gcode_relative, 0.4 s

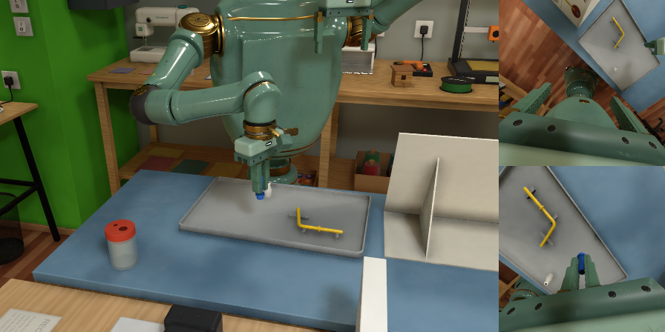R 505 -197 937, 0 1 -100, 53 -85 -1, 11. L 343 59 1194, 0 0 -100, 0 -100 0, 110. Base. Camera 1391 -465 1421, -87 24 -43, 27 96 -1

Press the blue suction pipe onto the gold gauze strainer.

T1 G91 G1 X12.0 Y-90.7 Z14.1 A0.0 B0.0 C0.0 S0.0
